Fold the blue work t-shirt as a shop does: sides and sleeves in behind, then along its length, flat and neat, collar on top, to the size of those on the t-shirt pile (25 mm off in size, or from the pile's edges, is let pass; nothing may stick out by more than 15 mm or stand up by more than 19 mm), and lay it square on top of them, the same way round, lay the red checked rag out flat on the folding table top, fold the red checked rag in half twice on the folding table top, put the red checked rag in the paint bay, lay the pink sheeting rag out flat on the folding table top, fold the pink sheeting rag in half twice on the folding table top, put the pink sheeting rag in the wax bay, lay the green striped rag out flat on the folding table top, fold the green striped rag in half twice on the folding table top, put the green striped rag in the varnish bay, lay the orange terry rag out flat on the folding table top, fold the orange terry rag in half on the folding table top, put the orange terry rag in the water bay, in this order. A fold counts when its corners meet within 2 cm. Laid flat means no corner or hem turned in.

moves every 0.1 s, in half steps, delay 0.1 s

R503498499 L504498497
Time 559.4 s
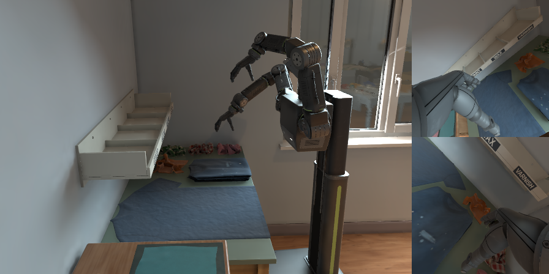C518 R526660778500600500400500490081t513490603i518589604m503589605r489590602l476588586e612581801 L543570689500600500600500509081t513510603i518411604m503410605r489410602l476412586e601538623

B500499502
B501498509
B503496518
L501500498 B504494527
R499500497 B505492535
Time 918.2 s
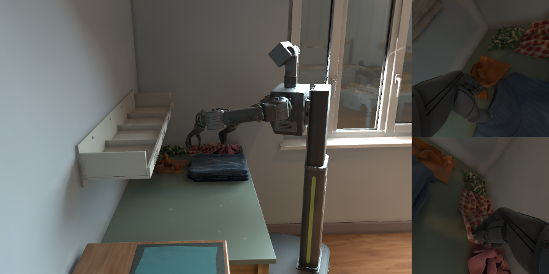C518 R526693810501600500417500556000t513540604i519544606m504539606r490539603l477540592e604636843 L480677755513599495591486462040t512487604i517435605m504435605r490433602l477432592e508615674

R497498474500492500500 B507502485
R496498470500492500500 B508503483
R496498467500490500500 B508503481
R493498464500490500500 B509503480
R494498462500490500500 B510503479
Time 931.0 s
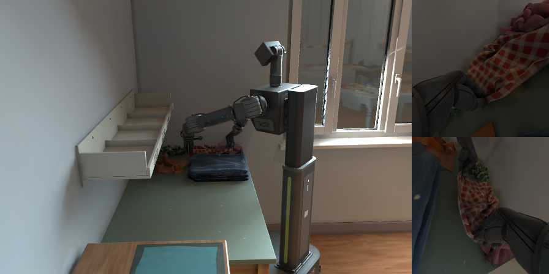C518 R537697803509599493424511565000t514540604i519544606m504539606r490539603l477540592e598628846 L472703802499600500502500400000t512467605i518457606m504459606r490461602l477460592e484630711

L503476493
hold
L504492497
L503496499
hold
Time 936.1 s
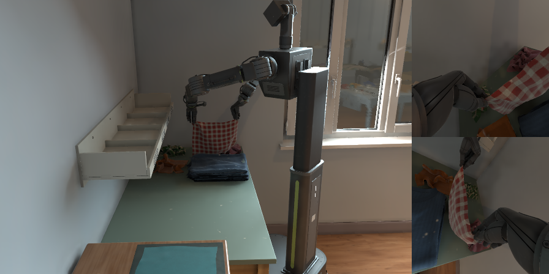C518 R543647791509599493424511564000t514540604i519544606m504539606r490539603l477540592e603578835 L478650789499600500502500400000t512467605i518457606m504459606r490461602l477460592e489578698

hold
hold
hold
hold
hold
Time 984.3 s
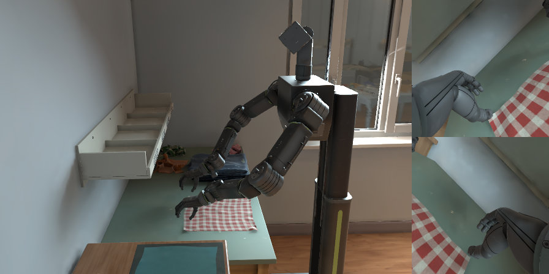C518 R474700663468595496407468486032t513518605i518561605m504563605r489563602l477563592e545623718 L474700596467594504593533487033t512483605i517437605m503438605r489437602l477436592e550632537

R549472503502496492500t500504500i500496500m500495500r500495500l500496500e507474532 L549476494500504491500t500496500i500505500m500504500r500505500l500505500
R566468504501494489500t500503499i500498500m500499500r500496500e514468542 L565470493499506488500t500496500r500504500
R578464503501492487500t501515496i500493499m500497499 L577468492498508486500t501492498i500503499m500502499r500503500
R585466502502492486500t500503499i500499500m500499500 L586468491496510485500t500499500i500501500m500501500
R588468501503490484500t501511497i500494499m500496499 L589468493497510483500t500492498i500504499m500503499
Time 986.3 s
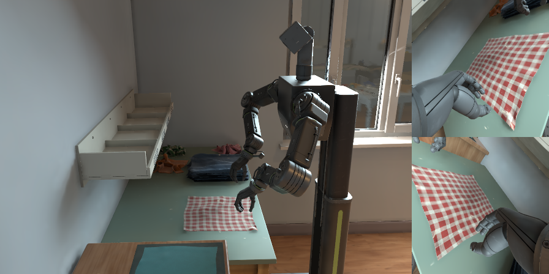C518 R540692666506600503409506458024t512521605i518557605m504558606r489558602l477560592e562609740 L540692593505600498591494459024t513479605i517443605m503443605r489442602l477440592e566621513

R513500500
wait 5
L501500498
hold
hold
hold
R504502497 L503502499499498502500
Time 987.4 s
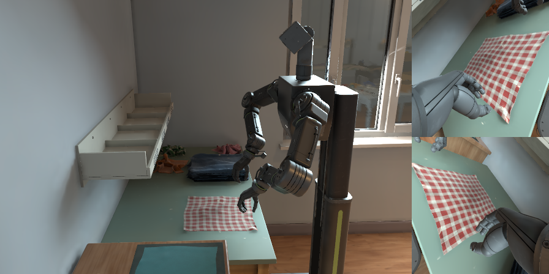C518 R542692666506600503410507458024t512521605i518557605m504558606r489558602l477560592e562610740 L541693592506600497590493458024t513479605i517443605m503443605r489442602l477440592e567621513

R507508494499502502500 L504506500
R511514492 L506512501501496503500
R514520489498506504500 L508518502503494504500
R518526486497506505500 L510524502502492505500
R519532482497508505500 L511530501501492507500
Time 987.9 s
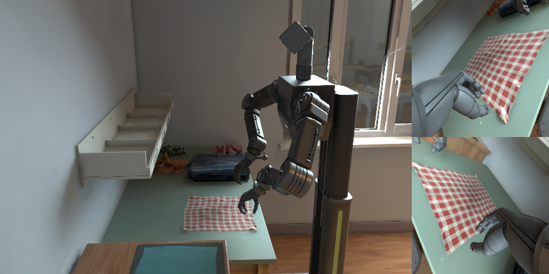C518 R544696664504600502408505460024t512521605i518557605m504558606r489558602l477560592e563613739 L542696592504600498592496461024t513479605i517443605m503443605r489442602l477440592e568623513

R519536482497508505500 L511534501501492507500
R517540482497506505500e496538476 L511536501502492505500
R514542484497506505500 L509538500503494504500
R510544487 L507542499501494503500
R506544492 L504542500e502518514
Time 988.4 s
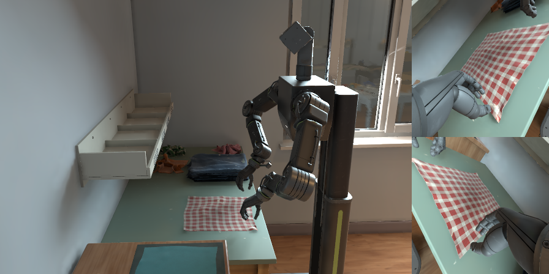C518 R546703661501600500407501464024t512521605i518557605m504558606r489558602l477560592e563621734 L543703593501600499594499466024t513479605i517443605m503443605r489442602l477440592e571628516

R505544494 L504544500e500516515
R504540497 L502540501
R503534499 L502536501
R504526502 L502526501
R502518501 L502518501
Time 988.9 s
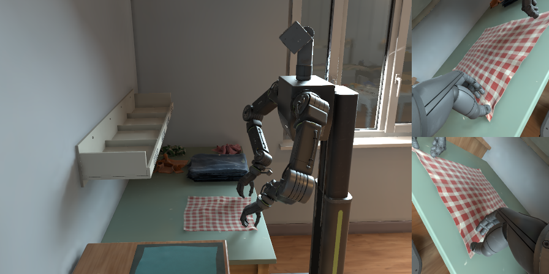C518 R547712660501600500407501465024t512521605i518557605m504558606r489558602l477560592e563625731 L544711593500600499594499466024t513479605i517443605m503443605r489442602l477440592e571631519

R502510501
L500504500
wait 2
Rm500500499
hold
R502500501 L503500499
R502502501 L503502499
R502504501 L503504499
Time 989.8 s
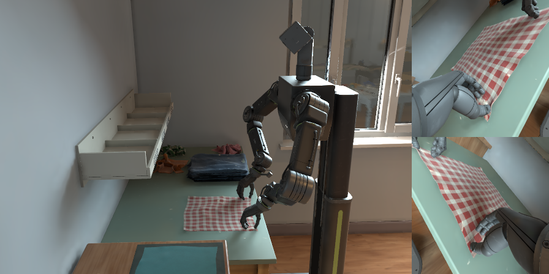C518 R547713660501600500407501464024t512521605i518557605m504558605r489558602l477560592e563626730 L544713593500600499594499466024t513479605i517443605m503443605r489442602l477440592e571632519

L502504501
R502506501 L502504501
R502504501t501500500 L502506501
hold
Lm500499500
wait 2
R500504500t501505500i500495500m500496501r500495500l500495500 L500504500t500494500i500504500m500504500r500505500l500505500
R496504498 L496504500
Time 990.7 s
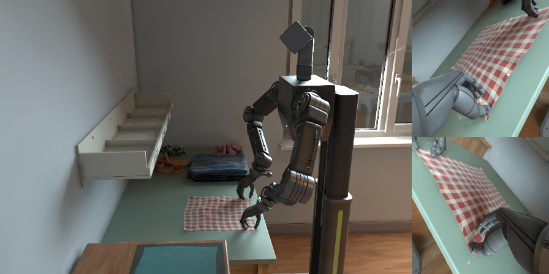C518 R547713660501600500407501464023t512521605i518557605m504557605r489558602l477559592e563626730 L544713593500600499594499466023t512479605i517443605m503443605r489443602l477441592e571632519

R493504497t500505500i500495500m500496500l500495500 L492502503i500505500m500504500r500505500l500505500
R493504497t500505500i500494500m500495500r500495500l500494500 L489504504t501494499i500505500m500505500r500505500l500505500
R491504496t500505500i500495500m500495500r500495500l500494500 L489502504t501493499i500505500r500505500l500505500
R490504498t500505500i500495500r500495500l501494500 L489502504i500505500m500505500r500505500l500505500
R492502498t500506500i500494500m500495500r500495500l501494500 L492502503i500505500m500505500r500505500l500505500
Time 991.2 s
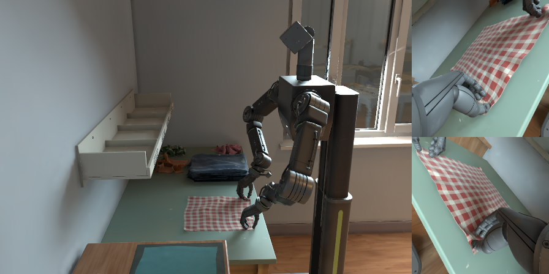C518 R545713659501600500406501465009t512527605i518548605m504549605r489549602l476550592e562626730 L542713593501600499594499466011t513473605i517451605m503450605r489451602l477449592e570632520

Rt500506500i500495500m500495500r500495500l500494500 L495504502t500495500i500505500m500505500r500505500l500505500
R496504498t500507499i500494499m500495500r500495500l500494500 Lt500495500i500505500m500505500r500505500l500505500
Rt500507499i500494499m500495500r500495500l500494500 Lt500495500i500505500m500505500r500505500l500505500
R500504500i500494499m500495500r500495500 Lt500494500i500505499m500505500r500505500l500506500
Rt500503499m500494499r500495500 Lt500494500i500506499m500505500r500505500
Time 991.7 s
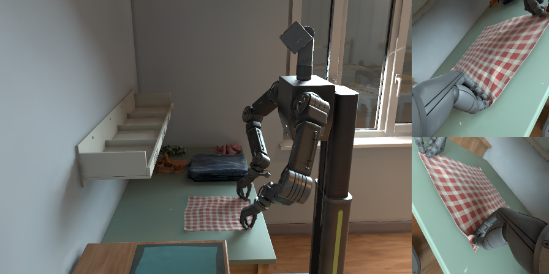C518 R544713659501600500407501465001t513530605i518544606m503544606r489543602l476542592e562626729 L541713594500600499594499466000t513469605i517457606m503456605r489458602l476456592e570632520

Rm500496499r500496500 Lt500493500m500505500
R502504501t500510497m500498498 Lt500493499i500501500m500502499l501502500
Rt501516495i499493497m500497498 Lt501488496i500504499m500504498
Rt501520493i499491496m500496497 Lt501481494i499508497m501507497
Lt502479493i499510496m501508497
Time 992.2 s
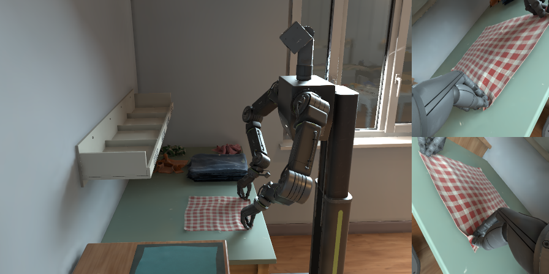C518 R544713659501600500407501464000t513531605i518543606m503543606r489538602l477540592e562626729 L541713594500600499594499466000t512467606i518460605m503458606r489462602l477460592e570632520

Rm501495498
hold
Rt501517494 L503504499
R500500500 L503502499
R500496500 L501498498
R498490499 L501492498
R498484499 L501486498
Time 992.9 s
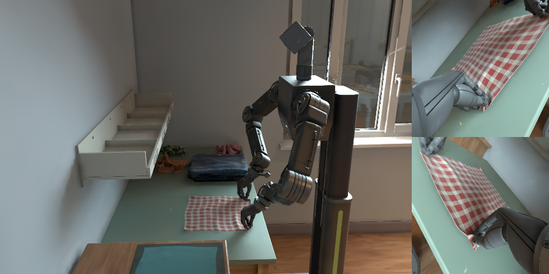C518 R544713659501600500407501464000t514532605i519544606m504544606r489538602l477540592e562626730 L541713594500600499594499466000t513466606i519461605m503459607r489462602l477461592e570632520

R498476499 L500478500
R498472499 L500474500
R497474501 L498474499
R497476501 L496476498
R497482501 L496482498
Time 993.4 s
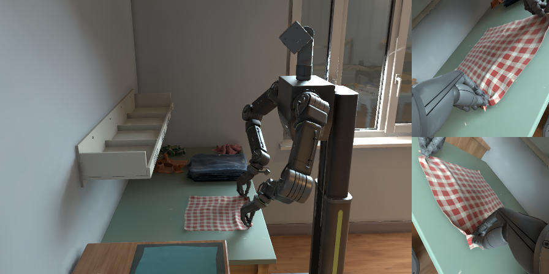C518 R544708659501600500407501464000t514532605i519544606m504544606r489538602l477540592e562624731 L541708594501600499594499466000t513465606i519460605m503459607r489462602l477461592e570630518

R497486501 L497486501
hold
hold
hold
hold
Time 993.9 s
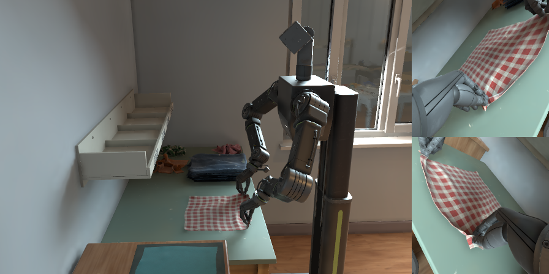C518 R543706659501600500407501464000t514532605i519544606m504544606r489538602l477540592e562623732 L540706594500600499594499466000t513465606i519460605m503459607r489462602l477461592e569629518

R500494500500502500500 L500492500
R496486498500504500500 L496484500500498500500
R491474500501506498500 L491472500501494498500
R485464500499508497500 L484462501501492498500
R473454501500510496500e481474507 L475452502500490496500
R464446501500512496500 L466446502500488496500
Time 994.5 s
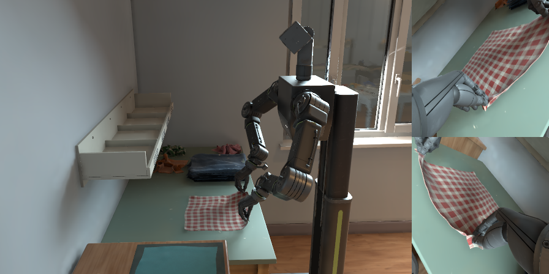C518 R540701659503600500405502469000t514532605i519544606m504544606r489538602l477540592e561620733 L537700594502600499595498470000t513465606i519460605m503459607r489462602l477461592e568628517

R455446501501514494500 L457446502500488496500e466480502
R450448503501514494500 L452448504498486495500
R446454503501514494500 L447454504499488493500
R441458503502512496500 L443458504499488493500
R437466504502512496500 L437466502500488496500
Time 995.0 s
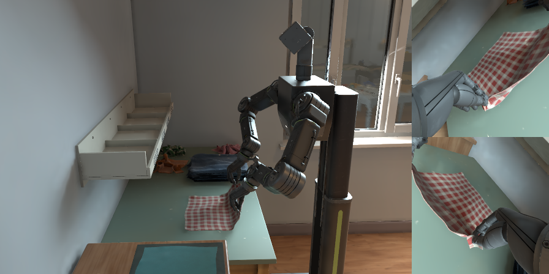C518 R529690660507600500403507479000t514532605i519544606m504544606r489538602l477540592e556615734 L526690594507600499598493480000t513465606i519460605m503459607r489462602l477461592e561624518

R433472502502512496500e468476492 L435470503500488496500
R431478505500514496500e468478487 L431476501500486496500
R429482505500514496500e467480485 L430480503500488496500
R428488504500512496500 L431488501500488496500
R427494501500512496500 L430494503500488496500
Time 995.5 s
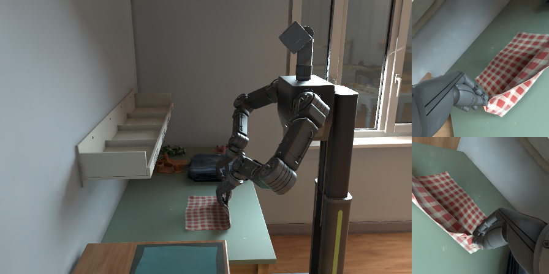C518 R514686660511599500401510488000t514532605i519544606m504544606r489538602l477540592e550610732 L512686595510599500599490489000t513465606i519460605m503459607r489462602l477461592e554622521

R427500501502512496500 L431502501500488496500
R428504502502512496500 L433508502500488496500
R429510505502514496500 L433514502500488496500e467500533
R429516505500514496500 L433518502500488496500
R432522504500514496500e468502465 L433524502499486497500
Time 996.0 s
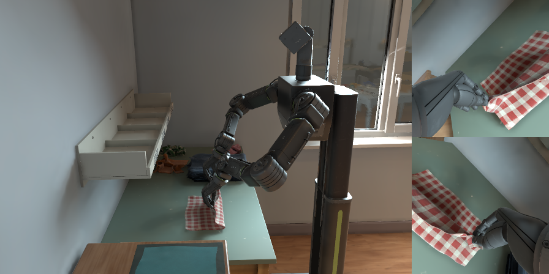C518 R499688661514599499401514497000t514532605i519544606m504544606r489538602l477540592e544610726 L497688595515599501599485497000t513465606i519460605m503459607r489462602l477461592e548622527

R436530505500512496500 L437530502499486497500
R440536505502512496500 L442536502500486496500
R445542505502512496500 L446542501500488496500
R452546504502514496500 L451546501500488496500
R459550503500514496500 L455550501500488496500
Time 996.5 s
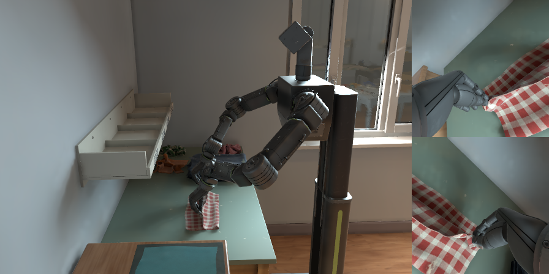C518 R487697662518598498402518506000t514532605i519544606m504544606r489538602l477540592e539613718 L485697595518598502598482506000t513465606i519460605m503459607r489462602l477461592e543625536

R466550502500514496500 L464550501499488497500
R473546501502512496500 L472548503499488497500
R482538500501508498500 L483538503
R489530499 L490528502498494499500
R496516500500504500500 L497516501
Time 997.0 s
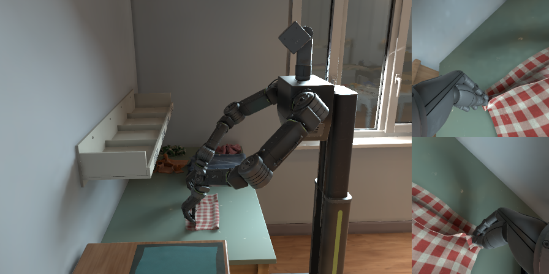C518 R482705662521598497403521513000t514532605i519544606m504544606r489538602l477540592e537618711 L480705596520598503597479512000t513465606i519460605m503459607r489462602l477461592e541628544

R500508500 L500508500500498500500
hold
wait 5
R500500500 L501500498
R498504499 L501504498
R498506499 L498508499499500497500
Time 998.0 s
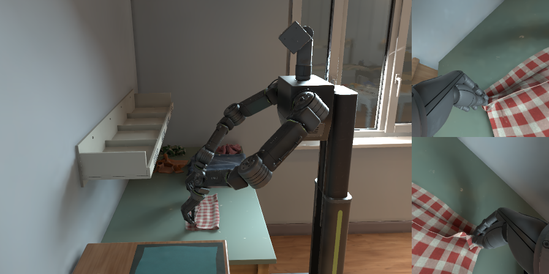C518 R481706662521598497403521514000t514532605i519544606m504544606r489538602l477540592e537619710 L480706596520598503597479513000t513465606i519460605m503459607r489462602l477461592e541629545

R496510498499498497500 L498512499
R496514500 L496514498
R494516499500498496500 L496518498499500497500
R494516499 L496518498502498496500
R494514499 L496516498502498496500
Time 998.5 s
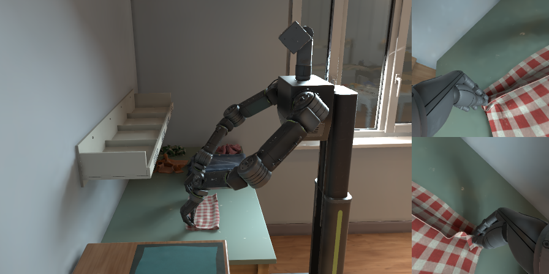C518 R480710662523597497404523513000t514532605i519544606m504544606r489538602l477540592e536620707 L479710595523597503596477514000t513465606i519460605m503459607r489462602l477461592e541630548

R496512500501500498500 L499512497
R497508501e493500486 L499508497
hold
R502500501500500500500
L502500501
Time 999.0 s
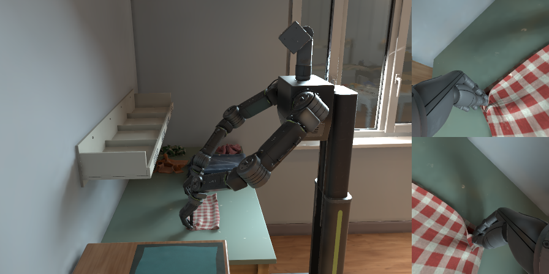C518 R479711662524597497404524513000t514532605i519544606m504544606r489538602l477540592e535620705 L478712595524597504596476514000t513465606i519460605m503459607r489462602l477461592e541630549

hold
hold
R501498498500500509500t500514495i498493498m500497498r500502500l499502500 L503498499498500508500t501484494i498506497m501504497r500497500l499497500e497498496
R502498496501500516500t499501498i499504500m500507499r499509501l497510501 L503498499497500516500t500499499i500495501m500493500r499488502l497489502
R504498497502500523500t499486499i500517500m500516500r500524501l498522501 L503498499496502522500t500513499i500481501m500481499r499475502l498477501
R503498499503500526500t499481499i499520499m500520500l500523500 L503498499496500527500t500520499i501477501m500480500r500479500l500477500
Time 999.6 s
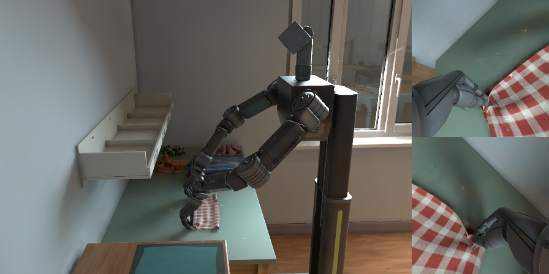C518 R479711661517598498402517513006t513531604i518548606m504550606r488547603l474549593e536621706 L478712595517599502597483514000t512466605i518455606m503452606r488451604l474450594e541630548

R502498501504500529500t500481500i499518499m500514499r500519500l502516499 L500498500496500527500t500521499i500480499m500486499
R498498499504500529500t500490500m500508499r501509499l501508499 L497498501496500527500i499488499m500490499r501493498
R496498500504500529500l502504499 L496498500496500527500m500495499r501495499l501496499
R493500501503500528500 L494498499496500527500l501497499
R489498504503500528500 L490498498496500527500r500498500
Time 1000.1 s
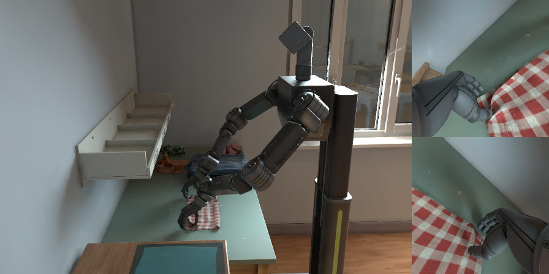C518 R477711662498600500401498513040t513513604i517566605m504565605r490566603l477567592e540625708 L476711595498600499599502514039t512487604i518435606m503435605r490434602l476433592e544633547

R487498505503500526500l500501500e509512495 L486498496497500525500
R482496505503500521500 L483498494499500522500
R480498506503500517500 L481498493499500517500
R478498505 L479500493499500513500
R476498504501500507500 L477500493
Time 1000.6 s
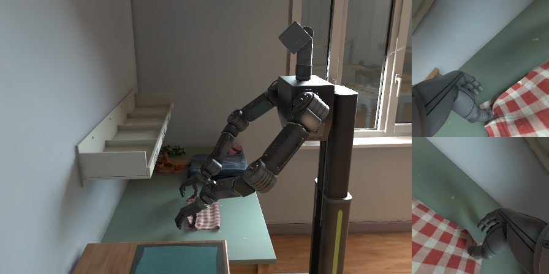C518 R473711663483599502402483513040t513513604i517566605m504565605r490566603l477568592e541627707 L472711594484599497598516514040t512487604i518434606m503435605r489434602l477432592e546635548

R476498504 L477498493499500506500
R475498506500500504500 L475498493
R477498507 L475498493
R477498507501500503500 L477498493
R477498507501500503500 L477498493499500502500
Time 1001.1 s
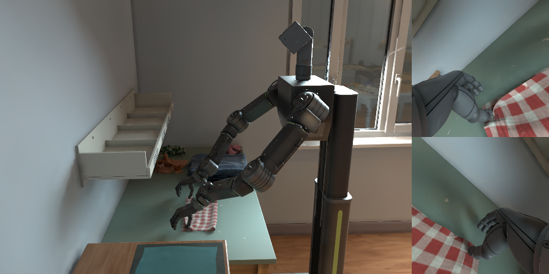C518 R467711664481598502403481513040t513513604i517566605m504565605r490566603l477568592e540627704 L466711592482598497597519514040t512488604i518434606m503435605r489434602l477432592e544635550

R476500509 L477498492t501499500
R476500509 L477498492
R477496507 L477496492499500502500
R484482506 L482484496e485486504
R491468505 L488472497500500500500
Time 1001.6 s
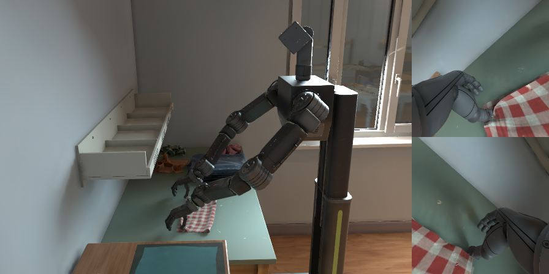C518 R462710666480598503403480513040t513513604i517566605m504565605r490566603l477568592e539627702 L462710591481598497597520514040t513487604i518434606m503435605r489434602l477432592e542634553

R496456505499500497500e486470520 L493460497501500498500
R496452503 L496454498502500496500t499500500
R496452503500500496500 L496454498502500496500
R496456500500500496500 L496456500500500496500
R497468501 L498468499
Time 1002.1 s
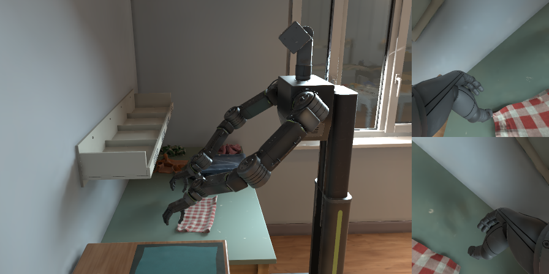C518 R461701666483598503402482513040t513513604i517566605m504565605r490566603l477568592e537621707 L460702591483598497597517514040t512487604i518434606m503435605r489434602l477432592e540629548

hold
hold
hold
hold
L500498500
Le512518508
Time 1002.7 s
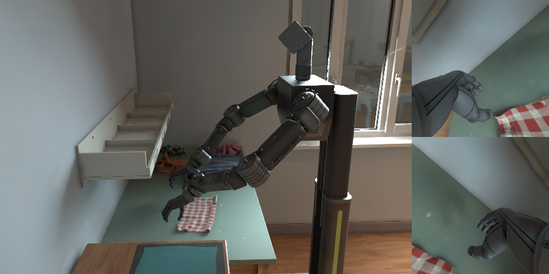C518 R461700666483599503402483513040t513513604i517566605m504565605r490566603l477568592e536620708 L460700591484599497598517514040t512487604i518434606m503435605r489434602l477432592e540628547

Le527536513
Le542550519
Le545554526
Le548554534
L503500499e548552540
